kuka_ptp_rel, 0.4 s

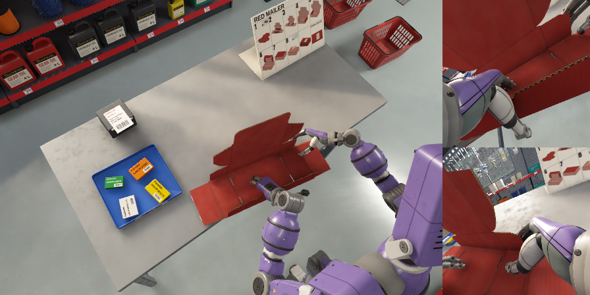R joints 29 26 0 95 70 -58 22, 518 -165 43, 4 84 -53, 99 -9 -6, 52, tips 15 13 124, 21 81 125, 4 80 125, -12 81 122. L joints 40 19 -41 119 3 -93 43, 443 57 17, 0 1 -100, -100 4 0, 96, tips 16 8 122, 21 -106 124, 4 -106 125, -13 -107 122. Torso joints 480. Base. Camera 266 486 1235, 32 -29 -90, -58 -81 6

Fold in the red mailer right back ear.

R: PTP_REL {A1 -2.14, A2 0.05, A3 0.67, A4 2.36, A5 0.14, A6 0.51, A7 0.25}
R: GRIP(52.1)
L: GRIP(95.8)
